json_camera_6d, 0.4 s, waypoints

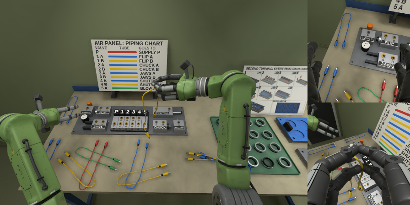R 13 -56 547, -84 -5 54, 44 -64 62, 0, tips 19 -6 147, 18 7 147, -18 11 149, -18 -2 144. L -419 49 663, -15 -9 98, 98 -14 14, 126, tips 18 74 147, 18 -74 147, -18 -74 147, -18 74 147. Base. Head 0 46. Camera 739, 0 -70 -72
{"right": {"position": [0.013, -0.056, 0.547], "rotation": [-0.314, -0.765, -0.562, 0.444, -0.642, 0.625], "gripper": 0.000, "thumb": [0.019, -0.006, 0.147], "index": [0.018, 0.007, 0.147], "middle": [-0.018, 0.011, 0.149], "ring": [-0.018, -0.002, 0.144]}, "left": {"position": [-0.419, 0.049, 0.663], "rotation": [-0.125, -0.986, -0.108, 0.980, -0.140, 0.140], "gripper": 0.126, "thumb": [0.018, 0.074, 0.147], "index": [0.018, -0.074, 0.147], "middle": [-0.018, -0.074, 0.147], "ring": [-0.018, 0.074, 0.147]}, "base": [0.000, 0.000, 0.000], "head": [0.000, 0.798]}

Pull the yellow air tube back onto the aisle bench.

{"right": {"position": [0.005, -0.050, 0.551], "rotation": [-0.324, -0.737, -0.593, 0.343, -0.676, 0.652], "gripper": 0.000, "thumb": [0.019, -0.001, 0.145], "index": [0.018, 0.000, 0.144], "middle": [-0.018, 0.000, 0.144], "ring": [-0.018, 0.000, 0.144]}, "left": {"position": [-0.419, 0.049, 0.663], "rotation": [-0.125, -0.986, -0.108, 0.980, -0.140, 0.140], "gripper": 0.126, "thumb": [0.018, 0.074, 0.147], "index": [0.018, -0.074, 0.147], "middle": [-0.018, -0.074, 0.147], "ring": [-0.018, 0.074, 0.147]}, "base": [0.000, 0.000, 0.000], "head": [0.000, 0.798]}
